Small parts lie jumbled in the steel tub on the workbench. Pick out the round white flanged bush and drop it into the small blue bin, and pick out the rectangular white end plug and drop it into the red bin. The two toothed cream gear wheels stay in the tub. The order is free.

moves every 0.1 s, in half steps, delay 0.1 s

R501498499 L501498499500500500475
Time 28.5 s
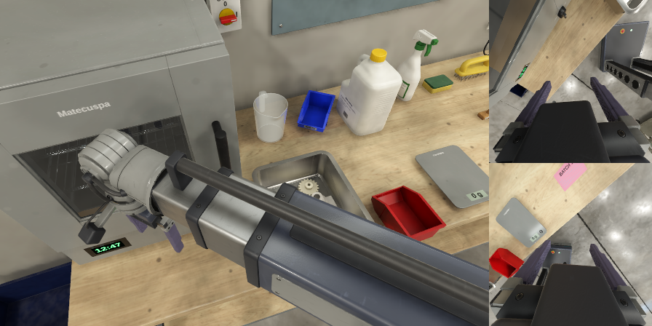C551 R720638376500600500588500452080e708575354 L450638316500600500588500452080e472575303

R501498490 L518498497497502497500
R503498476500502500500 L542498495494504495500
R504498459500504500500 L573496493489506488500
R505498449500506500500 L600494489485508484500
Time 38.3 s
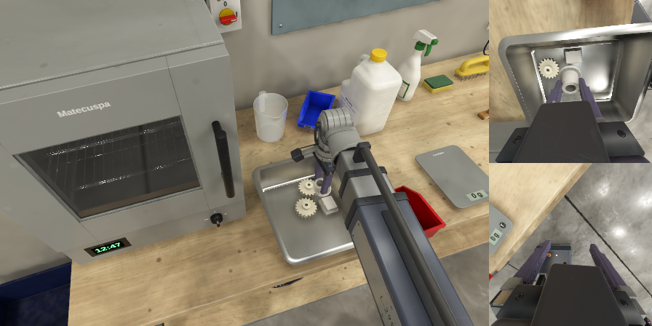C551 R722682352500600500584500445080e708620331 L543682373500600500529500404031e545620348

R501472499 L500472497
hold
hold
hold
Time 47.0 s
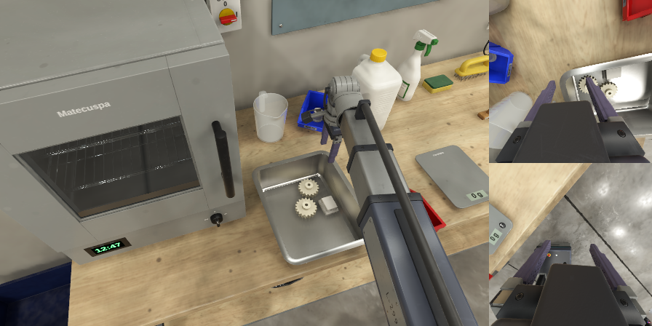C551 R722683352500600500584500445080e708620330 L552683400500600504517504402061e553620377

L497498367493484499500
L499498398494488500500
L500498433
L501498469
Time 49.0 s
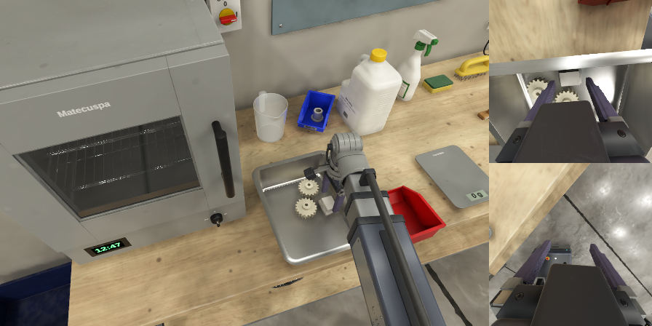C551 R722702352500600500584500445080e708639330 L552702372500600500528500404061e553639347

hold
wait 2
R500506500e501508501 L501506499e501508501
R501520499e501522501 L501520499e501522501
R501534499e501534501 L500532500e500534500
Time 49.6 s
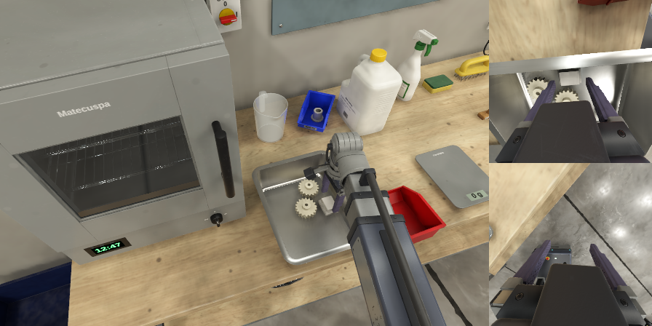C551 R722702352500600500584500445080e708639331 L552702372500600500528500404061e553639347

R499534499e501536501 L500534500e500536500
R499522499e501524501 L500522500e500524500
hold
hold
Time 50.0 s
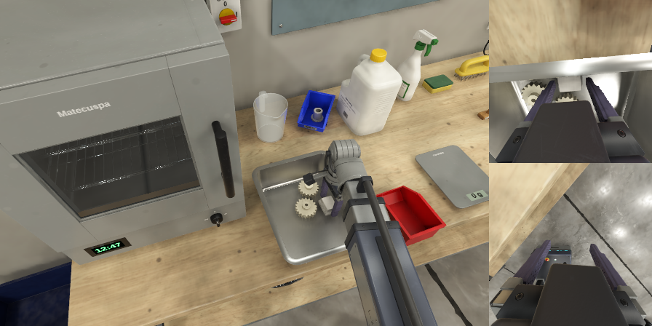C551 R722708352500600500584500445080e708645330 L552708372500600500528500404061e553645347

hold
hold
L500498500500500500460
L500498500500500500460
L501498499500500500460
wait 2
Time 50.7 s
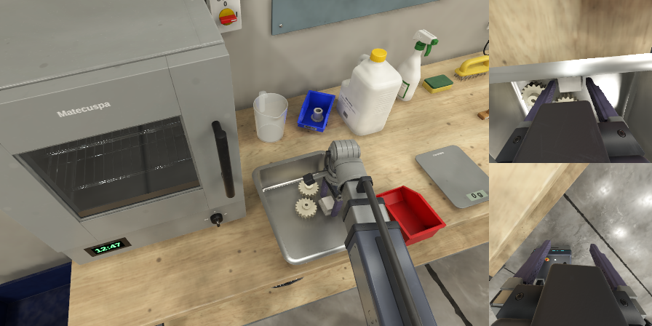C551 R722708352500600500584500445080e708645330 L552708372500600500528500404061e553645347

L499498499500500500460
L499498499500500500460
L500498500500500500490
L500498500500500500490
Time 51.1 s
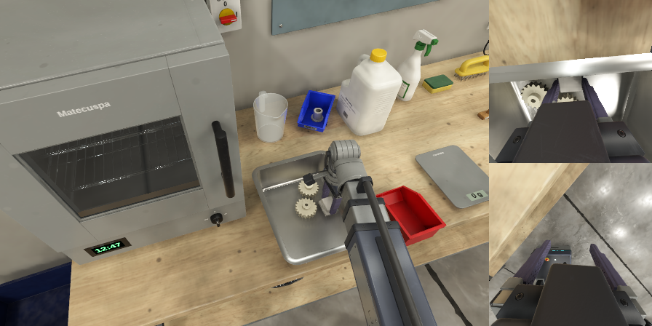C551 R722708352500600500584500445080e708645330 L552708372500600500528500404042e553645347

L500498500500500500490
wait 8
R500496500 L501496501
R500484500e501486501 L501484501e501486501
R500468500e501470501 L501468499e500470500
R501452499e501458501 L500452497e500458497
R501442499e501454501 L500442497e500454500
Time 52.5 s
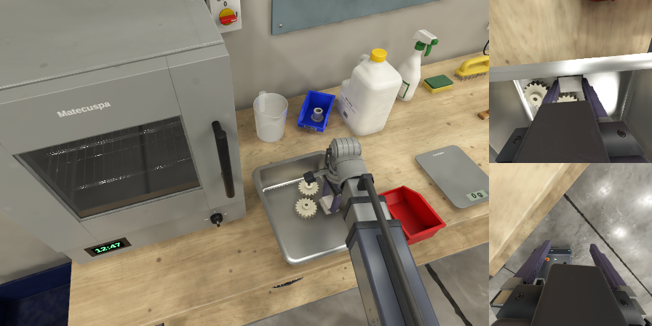C551 R722705352500600500584500445080e708642331 L552705373500600500528500404042e553642348

R501440499e501454501 L500438500e500454500
R500440500e501454501 L500440500e500454500
R500438500e501454501 L500438500e500454500
R499440499e501454501 L500440500e500454500
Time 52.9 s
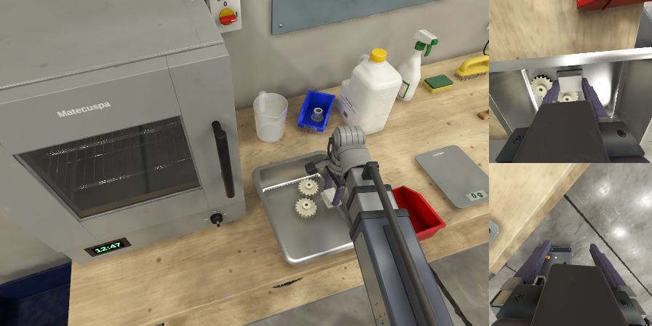C551 R722695352500600500584500445080e708632330 L552695373500600500528500404042e553632348

R499440499e501454501 L500440500e500454500
R500440500e501454501 L501440499e500454500
R500446500e501454501 L500446497e501454499
R501460499e501462501 L500460497e500462500
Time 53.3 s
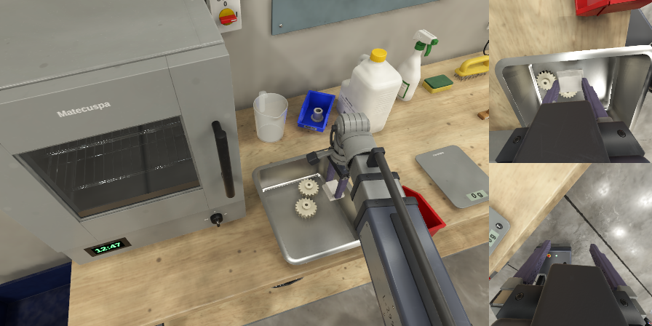C551 R722685352500600500584500445080e708622331 L552685373500600500528500404042e553622348

R500478497e501480501 L500478500e500480500
L500494500
R500500500
hold
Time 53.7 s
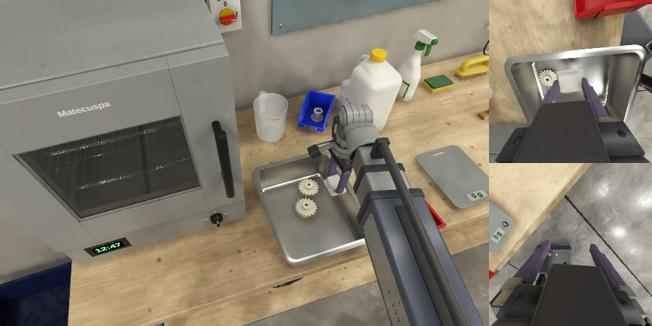C551 R722680351500600500584500445080e708617330 L552680373500600500528500404042e553617347

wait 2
L503498500
L514498499
L531498498
L555498495500498500500
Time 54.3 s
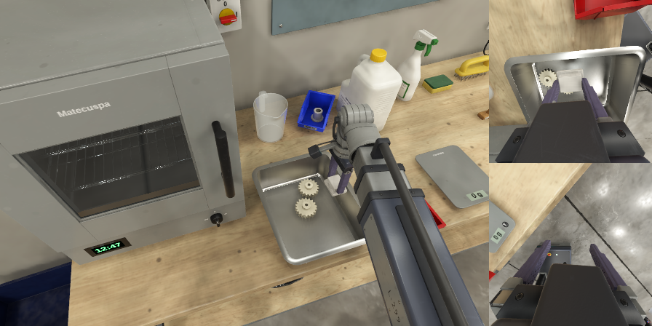C551 R722680352500600500584500445080e708617331 L553680373500600500528500404042e554617347

L575498491
L591498487
L602498481500498500500
L610498475
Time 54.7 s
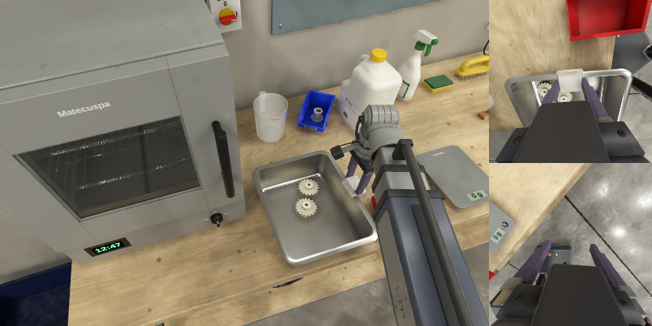C551 R722680352500600500584500445080e708617331 L568680371500600500529500404042e565617346

L610498469500498497500
L603498465500498497500
L593498464
L580498464
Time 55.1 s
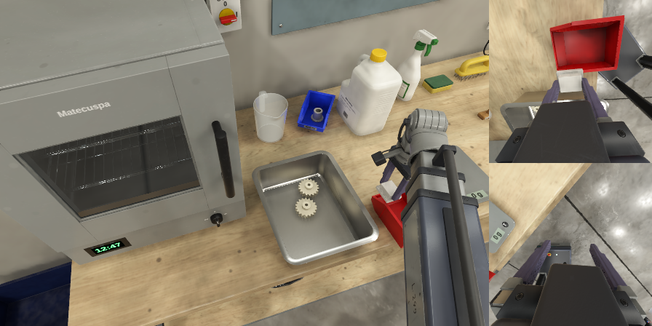C551 R722680352500600500584500445080e708617331 L590680365500600500531500405042e583617341

L562498469499498499500
L541498478
L522498487
L507498495501500499500
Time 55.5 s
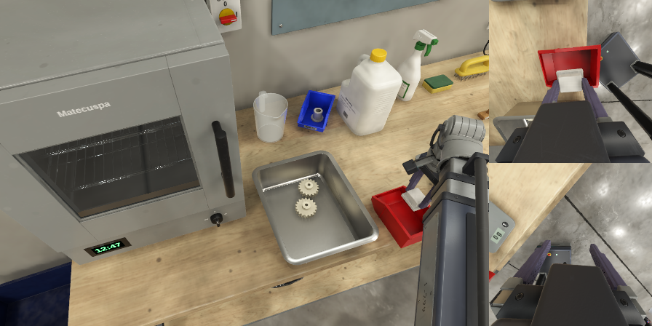C551 R722680352500600500584500445080e708617331 L603680359500600500532500405042e593617336

hold
hold
R500502500 L500502500
R500512500e501512501 L500512500e501512501
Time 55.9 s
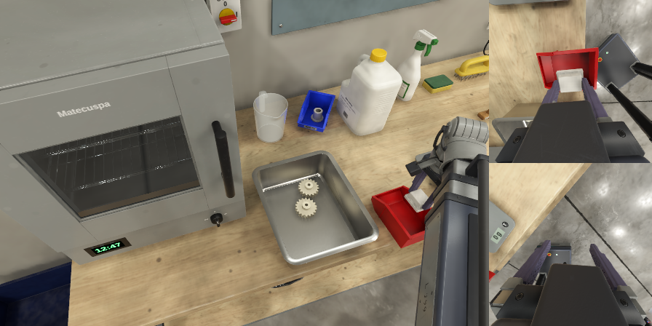C551 R722680352500600500584500445080e708617330 L604680358500600500532500405042e594617335

R499526499e501528501 L500526500e501528501
R499542499e501540501 L499542499e501540501
R500554500e501546501 L499554499e501546501
R500560500e501548501 L500560500e501548501
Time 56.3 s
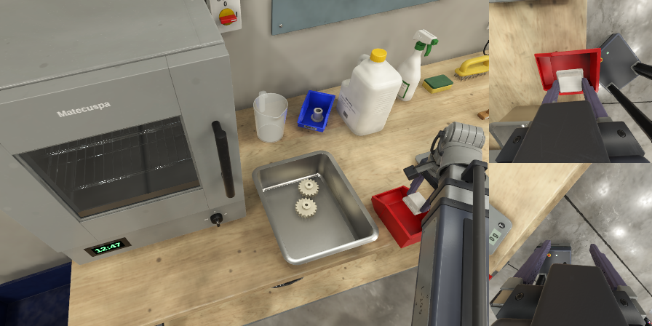C551 R722685352500600500584500445080e708622330 L604685358500600500532500405042e594622335

R500558500e501546501 L500558500e501546501
R499558499e501546501 L500558500e501546501
R499556499e501546501 L499556499e500546500
R499554499e501546501 L499554499e501546501
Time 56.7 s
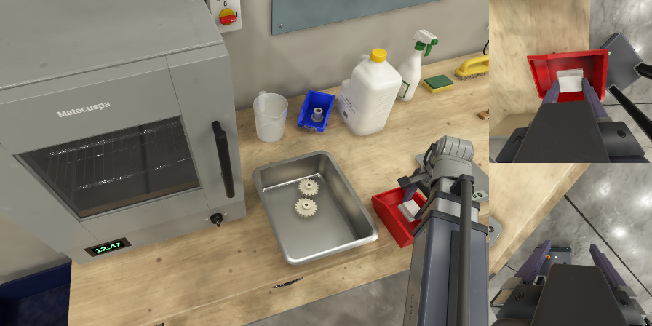C551 R722695352500600500584500445080e708632331 L604695358500600500532500405042e594632335

R500546500e501546501 L499546499e501546501
R500532500e501534501 L500532500e501534501
hold
hold
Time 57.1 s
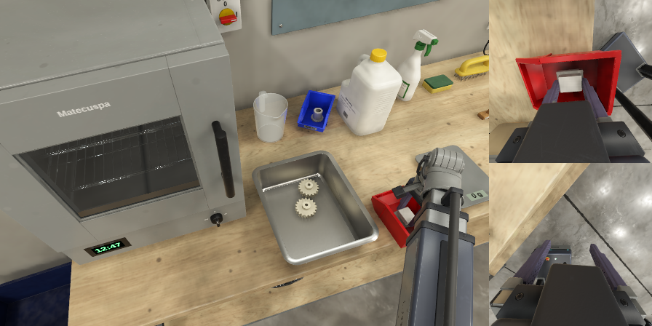C551 R722705352500600500584500445080e708642331 L604704358500600500532500405042e594642335

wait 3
L501498499500500500517
hold
L499498499
hold
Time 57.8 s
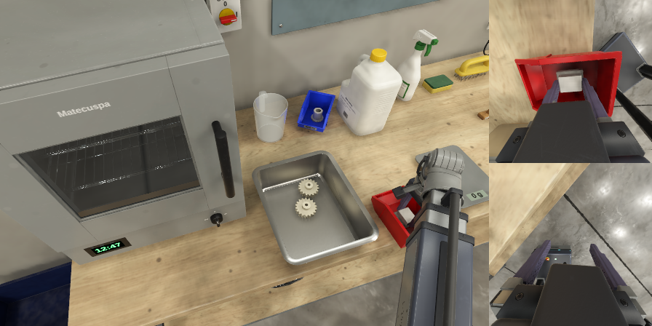C551 R722705352500600500584500445080e708642331 L605704358500600500532500405042e594642335

hold
hold
hold
hold
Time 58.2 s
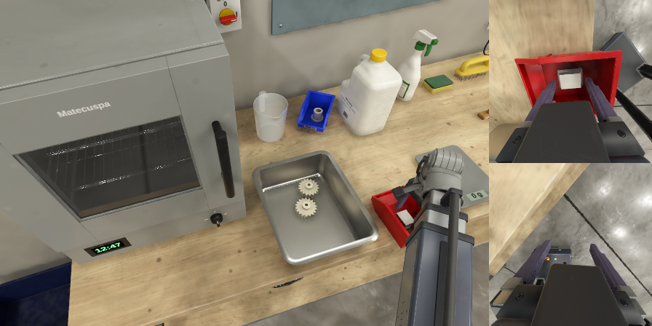C551 R722705352500600500584500445080e708642331 L604704358500600500532500405059e594642335

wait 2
R501494499 L500494500
R501484499e501486501 L500484500e501486501
R499468499e501470501 L500468500e501470501
R499452499e501458501 L500452500e501458501
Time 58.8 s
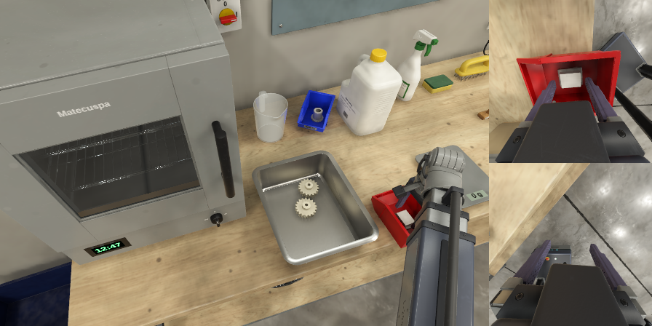C551 R722703352500600500584500445080e708641330 L604703358500600500532500405059e594641335

R499440499e501454501 L499440499e501454501
R500438500e501454501 L500440497e500454500
R500438500e501454501 L499438499e500454500
R500438500e501454501 L500438500e501454501
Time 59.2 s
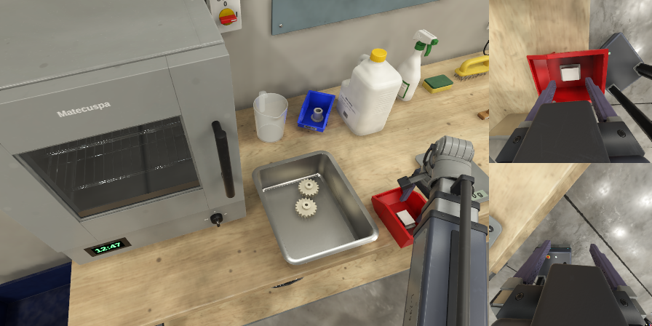C551 R722693352500600500584500445080e708631330 L604693358500600500532500405059e594631335

R500440500e501454501 L500440500e501454501
R500444500e501454501 L500444500e501454501
R499458499e501460501 L500458500e501460501
hold
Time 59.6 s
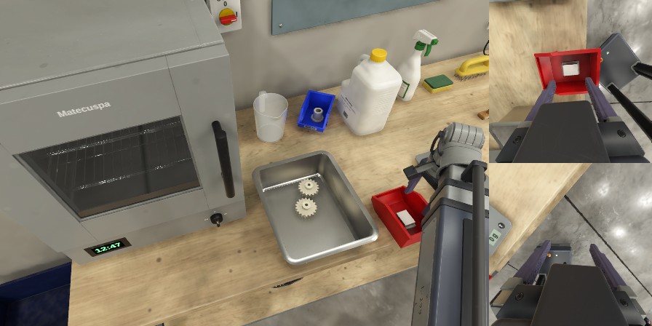C551 R722683352500600500584500445080e708621331 L604683358500600500532500405059e594621335

hold
R500500500
hold
hold
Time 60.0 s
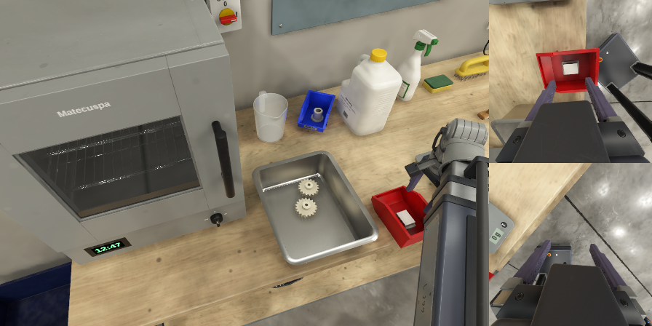C551 R722682352500600500584500445080e708619330 L604681358500600500532500405059e594619335

hold
hold
hold
hold
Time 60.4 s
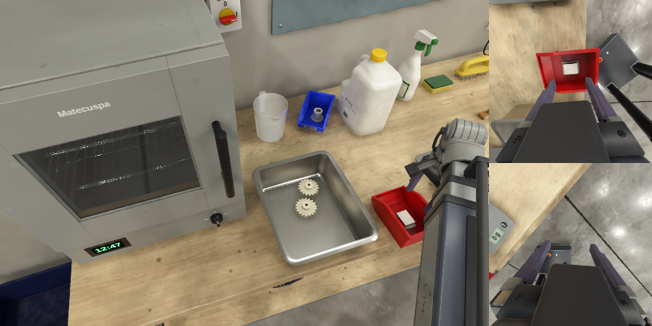C551 R722681352500600500584500445080e708619331 L604681358500600500532500405059e594619335

hold
hold
hold
hold
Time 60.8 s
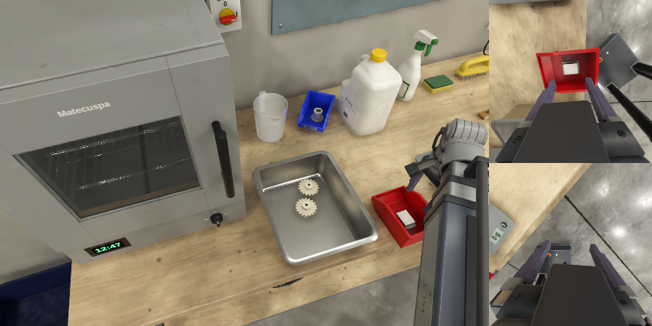C551 R722681352500600500584500445080e708619331 L604681358500600500532500405059e594619335

done
